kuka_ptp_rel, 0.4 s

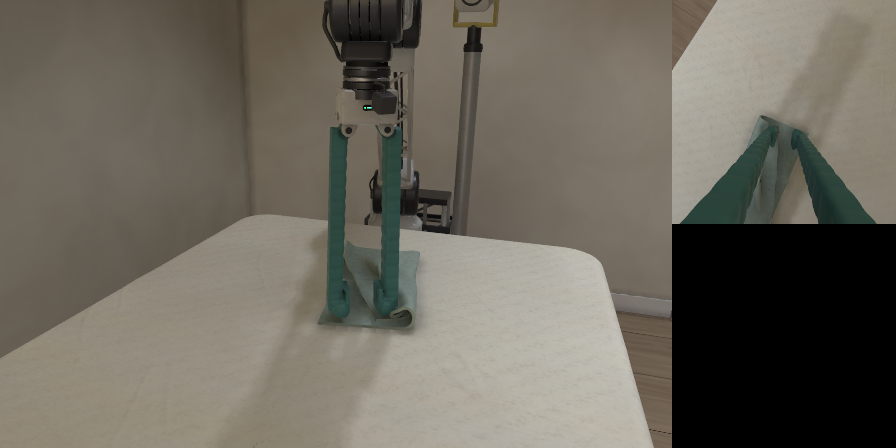R joints -11 40 57 0 84 -16, 1045 182 875, 0 0 -100, 45 -89 0, 39. Torso joints 160. Camera 1768 397 1237, -90 -32 -31, -34 94 0

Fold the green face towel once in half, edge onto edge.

PTP_REL {A1 -0.82, A2 -0.44, A3 0.96, A4 0.00, A5 -0.51, A6 0.82}
